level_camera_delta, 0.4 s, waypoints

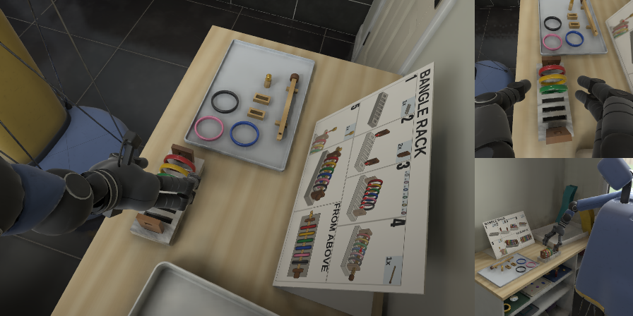R -109 575 290, 30 78 54, 90 -4 -44, 86, tips 0 -55 177, 15 53 178, -15 53 178. Base. Camera 678, 5 86 50, 100 -6 0

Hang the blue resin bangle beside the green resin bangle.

R515467512495478494494t500504500i500497500m500498500 B500500500
